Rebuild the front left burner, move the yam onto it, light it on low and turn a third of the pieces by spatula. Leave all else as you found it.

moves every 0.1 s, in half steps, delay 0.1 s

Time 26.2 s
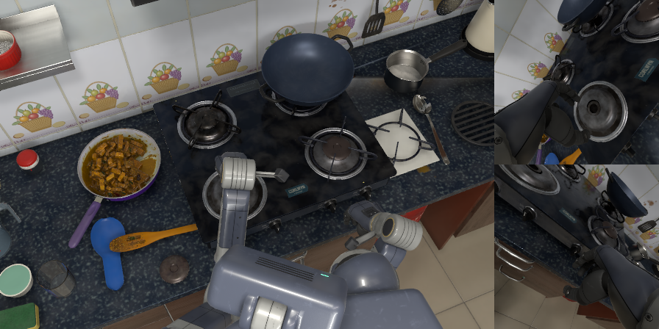C558 R567810392500600500463500593035t521525625i522580628m504569625r487560620l471562611e551818332 L488785414486599493503493400057t515489624i524417626m506417626r490460566l479461559e485788340

Rr502486492l504491496
Rr501487491l503494497
Ri500496499r501490492l502496497
R498498496i500495499r500494493l502496497
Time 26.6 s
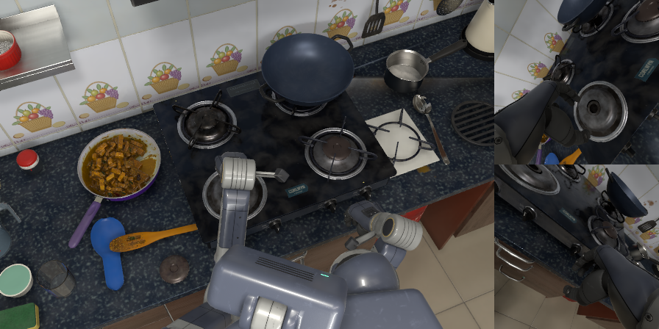C558 R567810392500600500463500593032t521525625i521574627m504569625r490542610l476549606e551818332 L488785414486599493503493400057t515489624i524417626m506417626r490460566l479461559e485788340

Ri500495498r501497495l501497497
Rr500499496l501497497
R499498496l501498497
Rr500500499l501498497
Rl502498497
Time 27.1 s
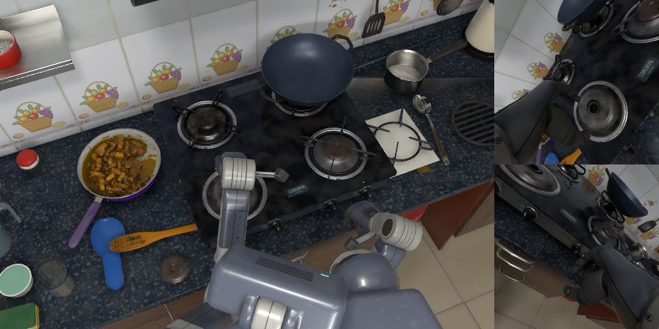C558 R567810392500600500463500593029t521525625i521568625m504569625r490536602l478544601e551818332 L488785414486599493503493400057t515489624i524417626m506417626r490460566l479461559e485788340

R502492504l501498497 L495500493t500509500i500491500m500492500
R510486513l501499498e534498516 L488504487500500498500t500517500i500483500m500483500
R514482518e552496515 L482506482502500498500t500522499i500482500m500478500
R521480521e559492517 L479506481502500498500
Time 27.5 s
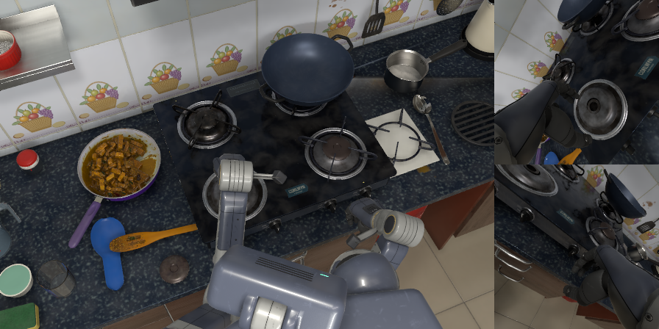C558 R568809394500600500463500593029t521525625i521568625m504569625r490536601l478542598e554818334 L487785412487599493502493400081t515501625i524404626m506405626r490460566l479461559e485789340

R531468538e579482536 L472508473502500498500i500493498
R546452559e600468556 L463512464501500496500
R553446570e608454559 L454516456501500494500i500497499
R556448573502502500500e607444545 L447518450503500494500i500499500
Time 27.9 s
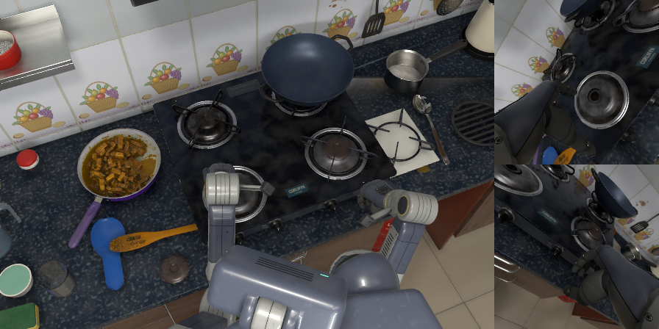C558 R576801405500600499463501593029t521525625i521568625m504569625r490536601l479542598e572814342 L481788406490599495502495400096t515512623i524395624m506394626r490460566l479461559e482794336

R560454575502508502500e599440532 L443518449503500496500
R562460575502514502500e577442532 L445516447501500496500
R561466579502520504500e550448540 L445516449501498496500
R559472583502524504500e532454544 L443518451501498494500
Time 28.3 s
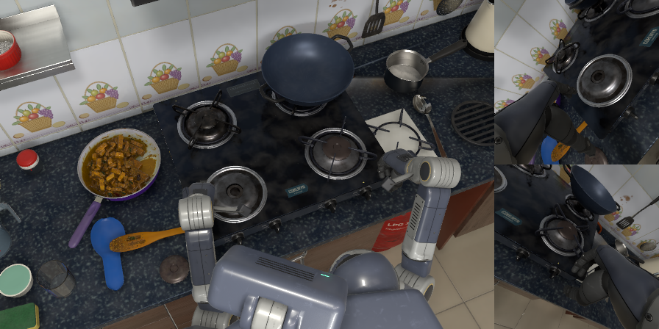C558 R590791422499600499470500595029t521525625i521568625m504569625r490536601l479542598e593801350 L469792395493600497502497400096t515512623i524394624m506394626r490460566l479461559e477802330

R557480585502530504500e520458546 L443522453501500494500
R556484588502534504500e514460545 L448524454501500496500
R553486584503536506500 L450526456503500496500
R551490580503536506500 L452526458503500496500
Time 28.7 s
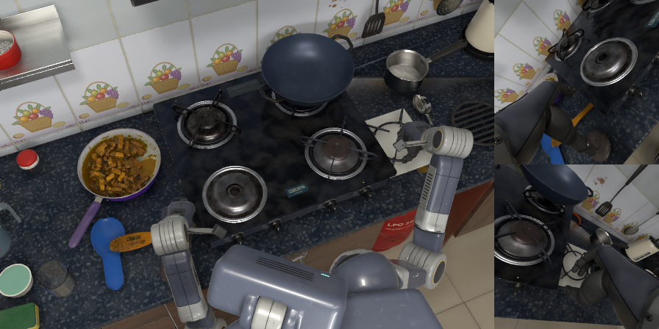C558 R604787443494600500496500600029t521525625i521568625m504569625r490536601l479542598e599789363 L456798385498600499503499400096t515512623i524394624m506394626r490460566l479461559e470810320

R548492576502536504500 L457530463501500496500
R546492577502538504500 L464536470
R547500579502536504500 L471542478
R545512579502534504500 L478544485500500498500
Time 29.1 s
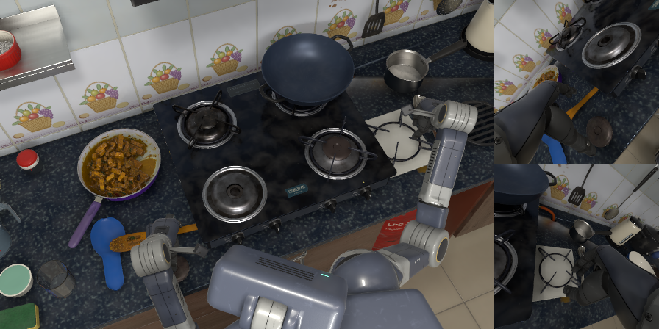C558 R613786458490600502520500598029t521525625i521568625m504569625r490536601l479542598e600782370 L449804379500600500502500400096t515512623i524394624m506394626r490460566l479461559e466814313

R534540572502528504500 L485542490
R518566560502518502500 L489540491
R506574544 L491536491
R497566527 L491528493
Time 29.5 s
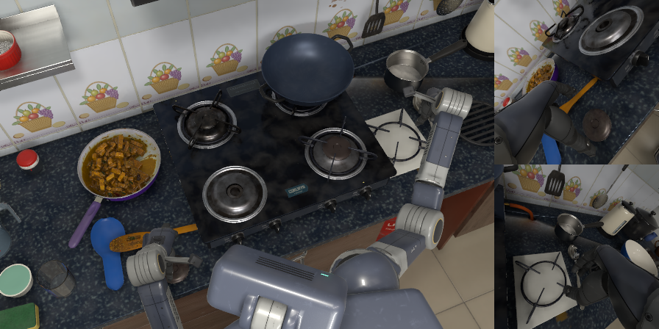C558 R620795473488599504536501593029t521525625i521568625m504569625r490536601l479542598e597775378 L446814377501600500502500400096t515512623i524394624m506394626r490460566l479461559e461817302

R496544513 L493516495
L498506496
hold
hold
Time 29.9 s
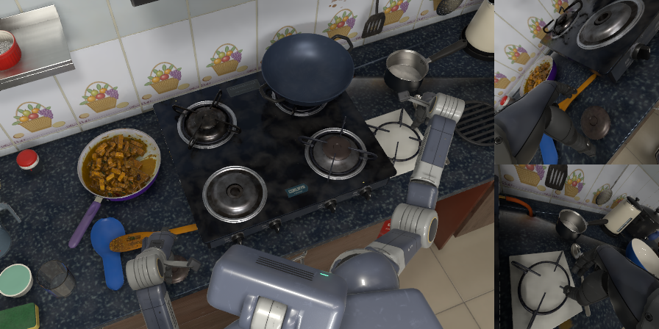C558 R620803476489599504536500593029t521525625i521568625m504569625r490536601l479542598e594777379 L445817377501600500502500400096t515512623i524394624m506394626r490460566l479461559e459818297

L498516498
L498536498500498502500
L496552499
R498498496 L496558497
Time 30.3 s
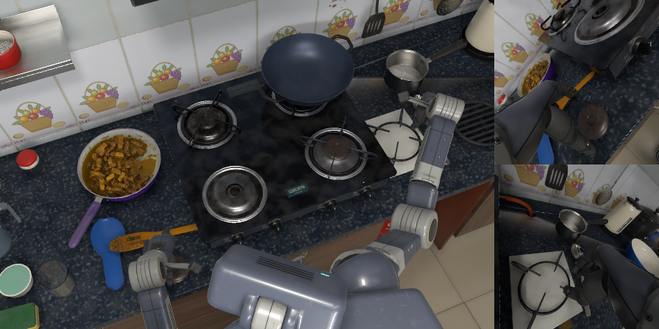C558 R620803476489599504536500593029t521525625i521568625m504569625r490536601l479542598e594777379 L445822377500600500503500400096t515512623i524394624m506394626r490460566l479461559e458818293

L498552496
L498540498
L500530500
L500522498
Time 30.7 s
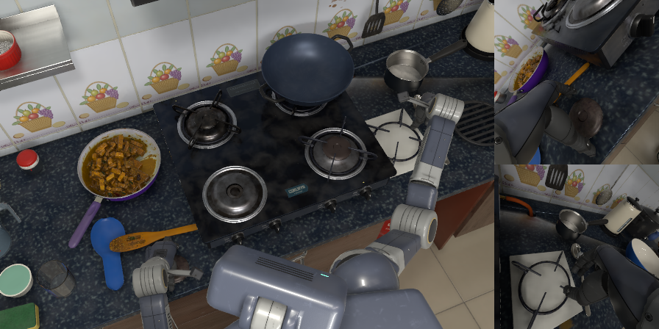C558 R620803476489599504536500593029t521525625i521568625m504569625r490536601l479542598e594777379 L444833377500600500503500400096t515512623i524394624m506394626r490460566l479461559e454818284

L500510498
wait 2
Lt500496501i500504501m500504499
Lt500488501i500512501m500512499
Lt500487501i500513501m500512500
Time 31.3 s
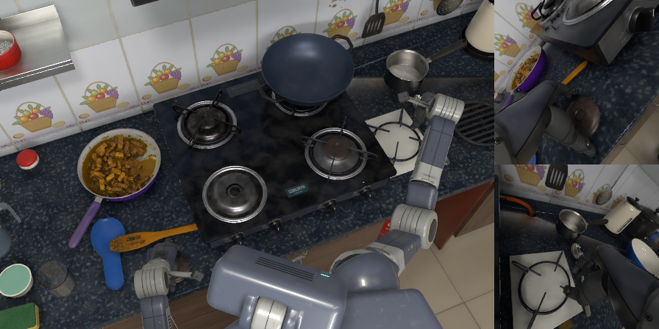C558 R620803476489599504536500593029t521525625i521568625m504569625r490536601l479542598e594777379 L444835377500600500503500400096t515511623i524395625m506394625r490460566l479461559e453818282

Lt500487500i500511499m500513500
Lt500497501i500499500m500501501
Lt500495501i500500501m500501500r500499499l500500499
Lt501487501i499505501m500503500r500500497l500500497
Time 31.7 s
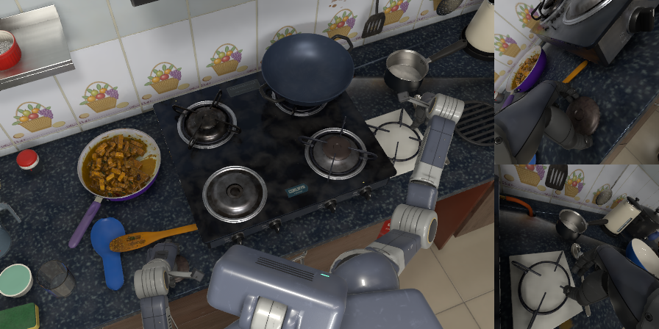C558 R620803476489599504536500593029t521525625i521568625m504569625r490536601l479542598e594777379 L444835377500600500503500400078t515500624i524407625m506407625r490460566l479461559e453818282

Lt501480501i499509501m500508500l501500497
Lm500509500r500500497
Lt500480500i500511501m500511500r500500497l501499498
Ll501499498
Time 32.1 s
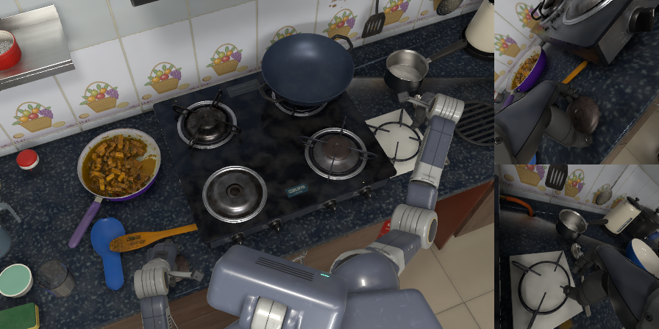C558 R620803476489599504536500593029t521525625i521568625m504569625r490536601l479542598e594777379 L444835377500600500503500400076t515497625i524406626m506407625r490460563l479461557e453818282

Lr500500497l500500498
Lr500500497l500500498
hold
Li499511500r500499497l500499498
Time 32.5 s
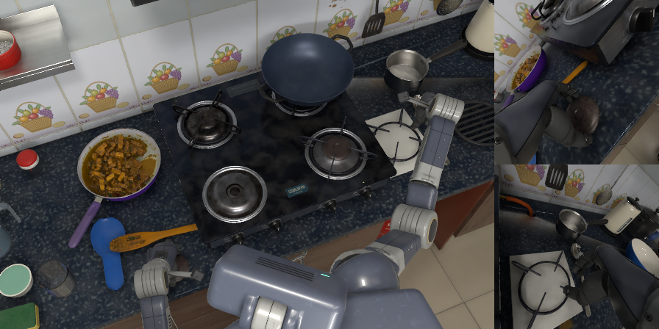C558 R620803476489599504536500593029t521525625i521568625m504569625r490536601l479542598e594777379 L444835377500600500503500400075t515497625i524407626m506407625r490460559l479460553e453818283

hold
hold
L498474498r500499499l500499499
L498444498
L498412500
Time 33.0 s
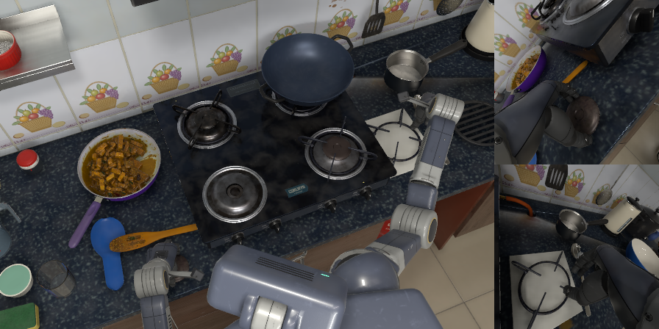C558 R620803476489599504536500593029t521525625i521568625m504569625r490536601l479542598e594777379 L444831377500600500503500400075t515498625i524407625m506408625r490459557l478459552e455818286

L500394498t502481499r499499499e547492597
L500388498e553482614
L504392501e548472623
L517408526e542460618
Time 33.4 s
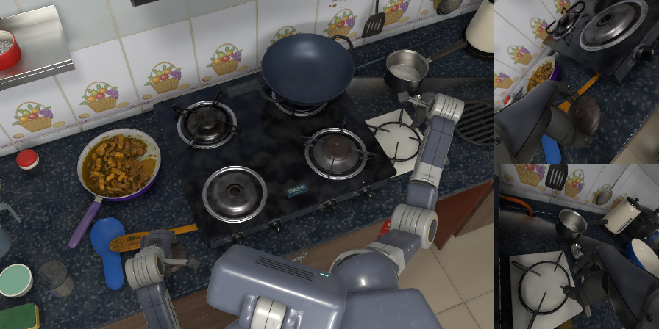C558 R620803476489599505536500593029t521525625i521568625m504569625r490536601l479542598e594777379 L444812377500600500503500400074t515497625i524407625m506409626r490458556l478458551e462817302

L535428552e537456600
L552456572e534460572
L561480583e530468546
L564490587e529472537
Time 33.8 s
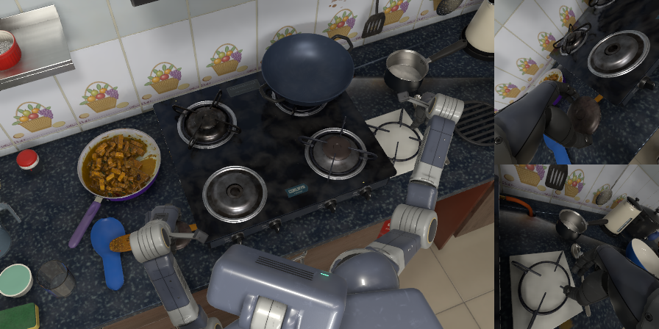C558 R620803476489599504536500593029t521525625i521568625m504569625r490536601l479542598e594777379 L451797388500600500503500400074t515497625i524407625m506409626r490458556l478458551e470808323

L563492585
L565496578
L563500568
L564506554
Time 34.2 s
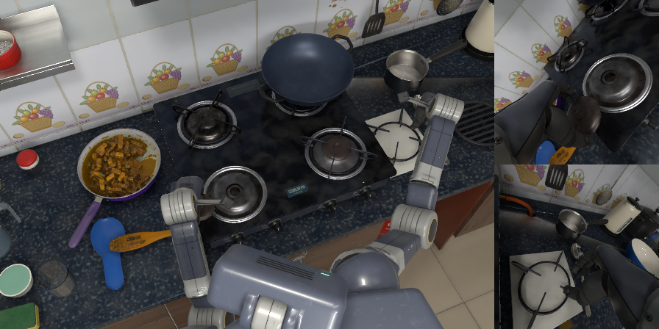C558 R620803476489599504536500593029t521525625i521568625m504569625r490536601l479542598e594778379 L467796408500600499503499400074t515497625i524407625m506409626r490458556l478458551e477800333

L564508544
L563512532
L560514525
L549514518
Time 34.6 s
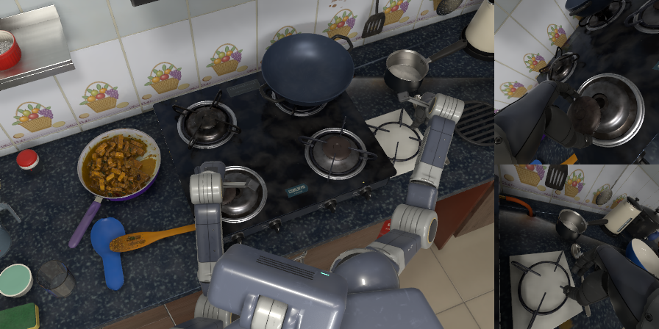C558 R620803476489599505536500593029t521525625i521568625m504569625r490536601l479542598e594778379 L479798417500600499503499400074t515497625i524407625m506409626r490458556l478458551e480798334

L536508513
L519502506
hold
hold
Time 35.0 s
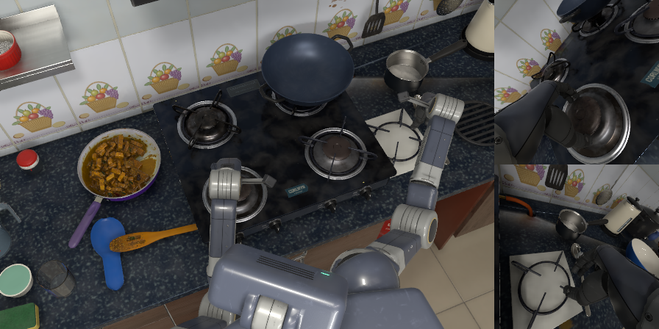C558 R620803476489599504536500593029t521525625i521568625m504569625r490536601l479542598e594778379 L487800421500600500503500400074t515497625i524407625m506409626r490458556l478458551e482797334

hold
L500498498
L500500498
L498504496t500480500i498510501m501508499r500499500
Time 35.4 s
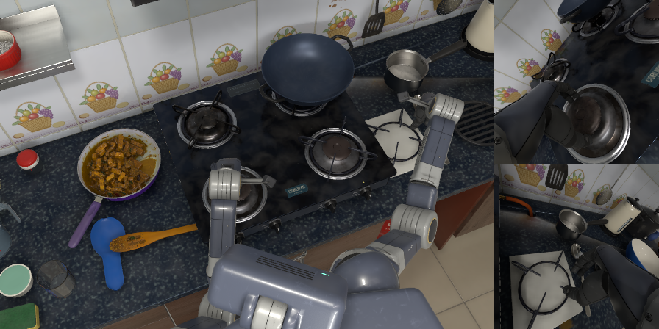C558 R620803476489599504536500593029t521525625i521568625m504569625r490536601l479542598e594778379 L487800421500600500503500400074t515497625i524407625m506409626r490458556l478458551e482797334

L498510496
L498512498
L498514498
L498512498
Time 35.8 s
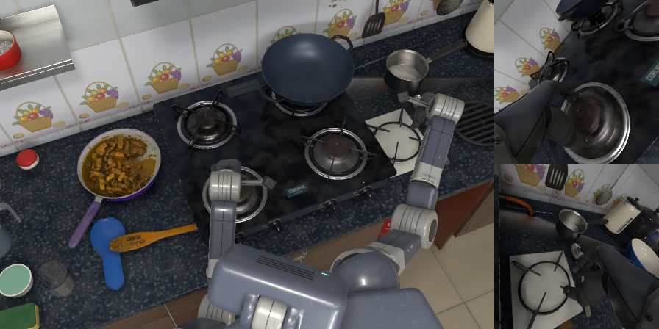C558 R620803476489599504536500593029t521525625i521568625m504569625r490536601l479542598e594778379 L487803421500600500503500400074t515497625i524407626m506408625r490457556l478458551e481798333

L498506496
hold
hold
L498498498500500500500
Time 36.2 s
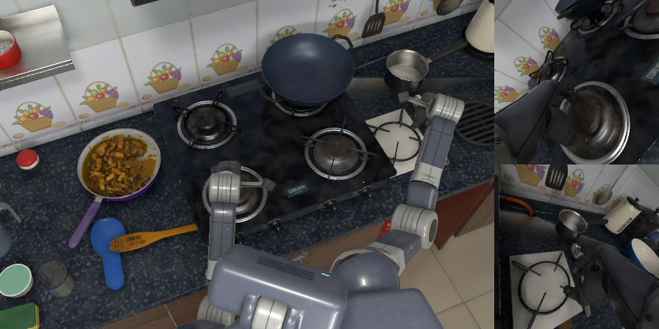C558 R620803476489599504536500593029t521525625i521568625m504569625r490536601l479542598e594778379 L487804421500600500503500400074t515497625i524407626m506408625r490457556l478458551e481798332

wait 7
Lt501482500
Lt501491501i499505501m500504500
Lt500501500i500499500m500499500
Lt500501500i500498500m500498500
Lt500502500i500497500m500497500
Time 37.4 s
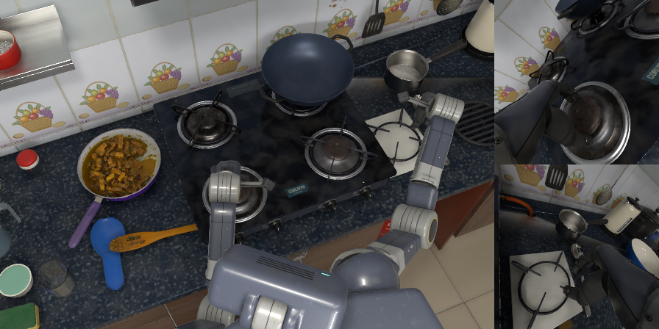C558 R620803476489599504536500593029t521525625i521568625m504569625r490536601l479542598e594778379 L487804421500600500503500400077t515499625i524406626m506407625r490457556l478458551e481798332

Lt500503500i500496500m500496500
Lt500509499i500492499m500491500r500501502l500501502
Lt500509499m500491500r501503503l501502503
Lr500502506l501502506
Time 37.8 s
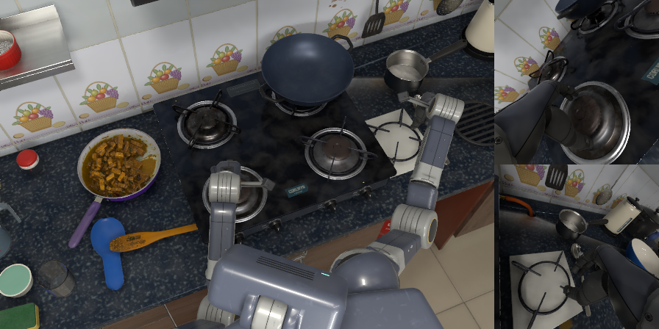C558 R620803476489599504536500593029t521525625i521568625m504569625r490536601l479542598e594778379 L487804421500600500503500400090t515505624i524399625m506400626r490458557l478459552e481798332

Lr500501504l500500504
Lt500501500r500500503l500500503
Lr500500502l500500502
Lr500500502
Lr500500502
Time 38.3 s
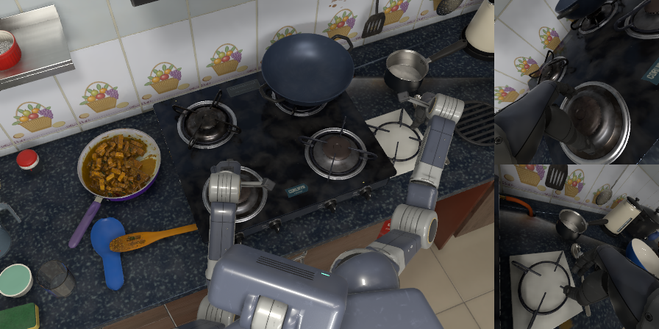C558 R620803476489599504536500593029t521525625i521568625m504569625r490536601l479542598e594778379 L487804421500600500503500400096t515510624i524397625m506396625r490460563l478460558e481798332

Lr500500502l501500501
L499486496r500500502
L499466494l500501501
L495444493
L485428494502496500500
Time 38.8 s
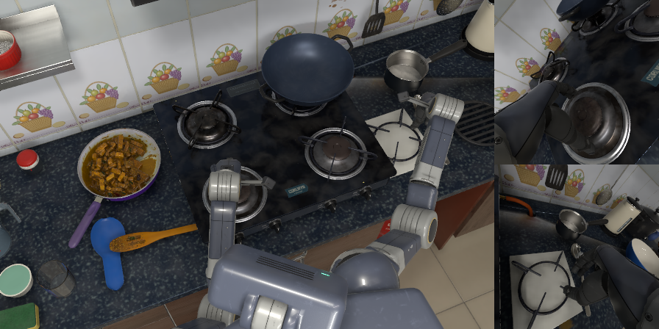C558 R620803476489599504536500593029t521525625i521568625m504569625r490536601l479542598e594778379 L487801421500600500503500400096t515510624i524397625m506396625r490460566l479461559e481797334

L459442493504488503500
L422474490507476505500
L401500487509468507500
L395512485511466509500
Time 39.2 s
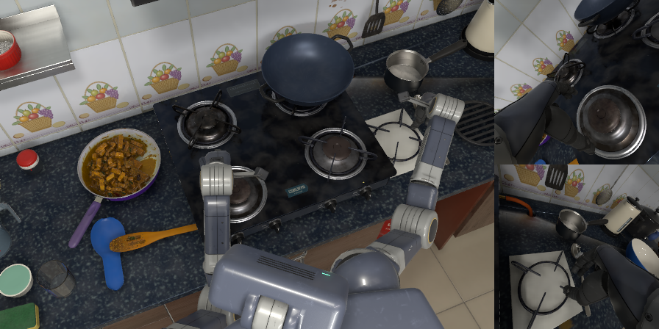C558 R620803476489599504536500593029t521525625i521568625m504569625r490536601l479542598e594778379 L478790420498600503513504401096t515510624i524397625m506396625r490460566l478461560e480794337

L395518485511466509500
L396518487511466509500e477526479
R501508496 L394518488511466509500
R505522495 L394518488511466509500
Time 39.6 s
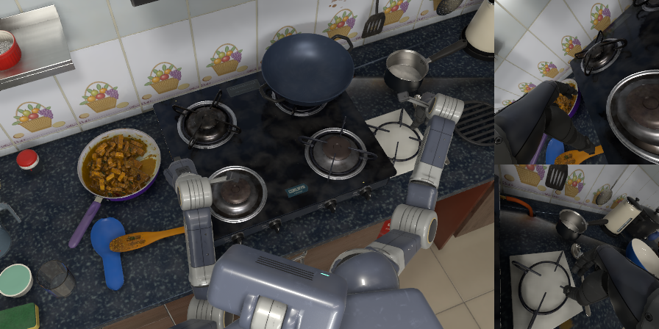C558 R620803476489599504536500593029t521525625i521568625m504569625r490536601l479542598e594777379 L455793417490599510537513408096t515510624i524397625m506396625r490460566l478461560e474801333

R511538494500502500500 L396518487511466509500
R513550494 L396518487511466509500
R513556494 L396520489513466508500
R514556496 L398520491513466508500
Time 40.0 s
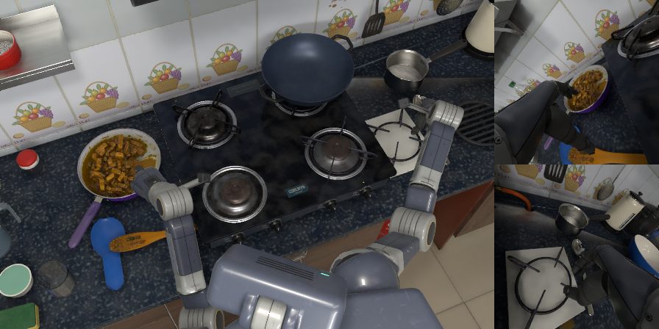C558 R622811476489599504537500593029t521525625i521568625m504569625r490536601l479542598e593780378 L431797415481597515558523422096t515510624i524397625m506396625r490460566l478461560e468805330

R512548496 L398520491511468509500
R507538495 L400520491511468509500
R503530496 L402520489511466507500
R501524496500502500500 L399518487511466507500
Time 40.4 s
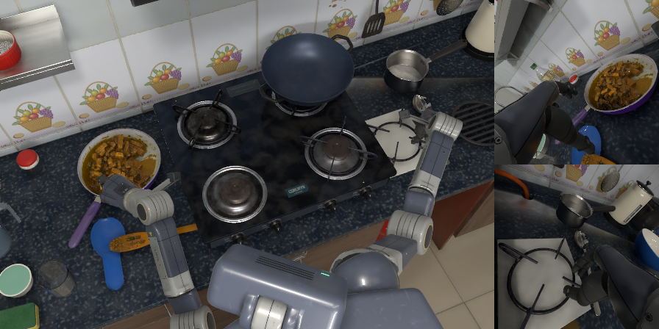C558 R625822475489599504537500593029t521525625i521568625m504569625r490536601l479542598e592782377 L409802414471594517574533441096t515510624i524397625m506396625r490460566l478461560e463807328

R500518498 L408516488511470509500e487496510
R498514498 L424516490509476507500
R498508498 L453510494507484505500
L481504496
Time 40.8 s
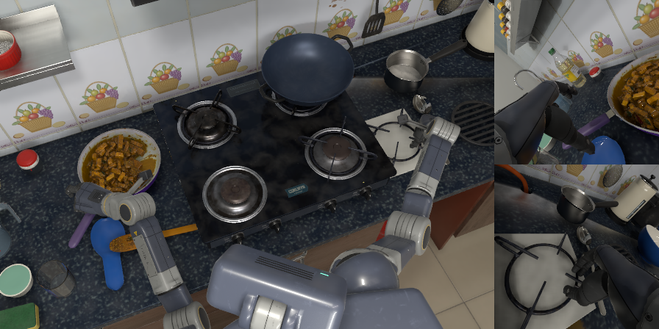C558 R625827475488599504538500593029t521525625i521568625m504569625r490536601l479542598e592783377 L389806412463591516583541462096t515510624i524397625m506396625r490460566l478461560e460806330

hold
L499498496500500500500
Rt500502500i500499500
Rt501520498i501492501m500491501r500499500
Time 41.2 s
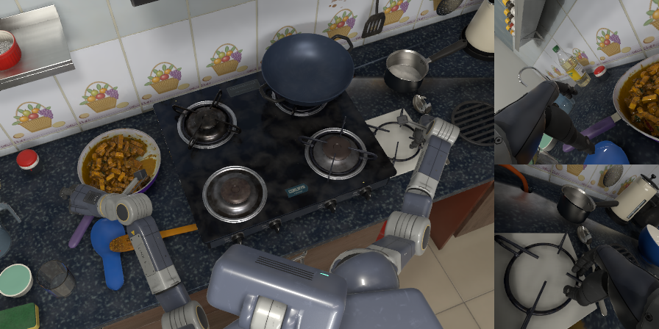C558 R625828476489599504537500593029t521525625i521568625m504569625r490536601l479542598e591783377 L387806412461591516584542465096t515510624i524397625m506396625r490460566l478461560e459806330

Rt502523496i500486496m500486495
R499498496i500484495m501485493r500499501
Rt501511497i499484494m501485492
Rt500515495i499487495m501488495
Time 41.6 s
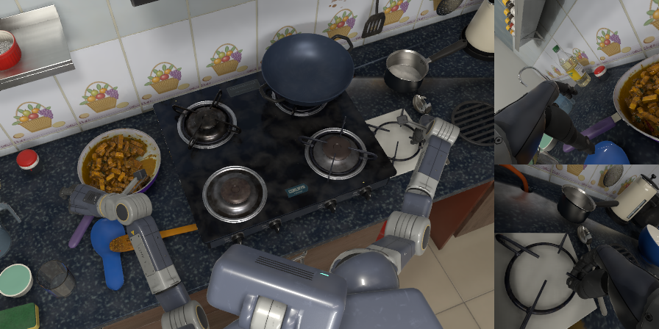C558 R625828475489599504537500593000t522542623i521556623m504556621r490535602l479542598e592783377 L386806412461591516584542465096t515510624i524397625m506396625r490460566l478461560e459806330

Rt499520492i499486494m501488495r500502501
Rt498526487i499485492m501488492r499504501
Rt497530484m500487490r499506502
Rt496531481m499487490r499508504
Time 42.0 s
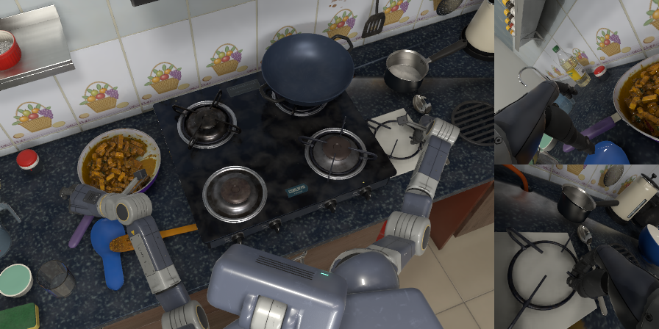C558 R625828475489599504537501593000t522543623i521552622m506550620r490534600l479542597e591783377 L387806412461591516584542465096t515510624i524397625m506396625r490460566l478461560e459806330

Rt499521487m502488490r499508507
Rt504506497i499485492m502488490r499508509
Rt505501500i498485493r499505507
Rt505500501m501488490r498503506
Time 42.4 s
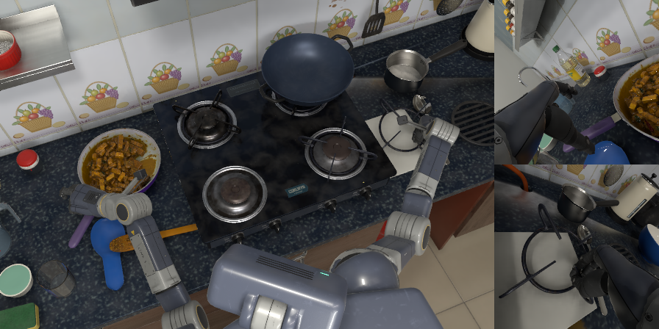C558 R625828475489599504538501593000t517549621i523554623m504545616r491537599l479542597e592783377 L387806412461591516584542465096t515510624i524397625m506396625r490460566l478461560e459806330

Rt505502499i496487493r498502505
Rr499501505 Lt509495502i500496499m500499500
Rm499493492r499502505 Lt539471500i500488496m500488498r500503508l500500502
Rt505506498m500496494r499503506 Lt558441485i502474485m500476495r498485541l499497521
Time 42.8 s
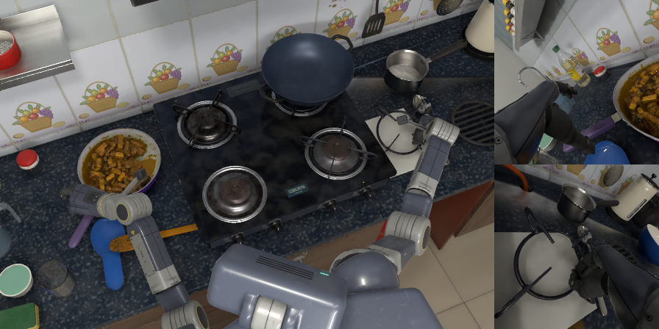C558 R625828475489599504538501593000t517542623i520552621m505542615r490534598l478541597e592783377 L387806412461591516584542465096t517509624i524395625m506396625r490460566l478461560e459806330

Rm500499496r499506508 Lt547418464i502469478m499465487r493437552l490469543
R498496496m500500497r500508509 Lt507415453i502472477m498465481r493403527l483432533
Rm500501497r500509509 Lt484442465i501483484m499476483r494411490l483421503
Rr498510510 Lt484475484i501490489m499490491l487447483
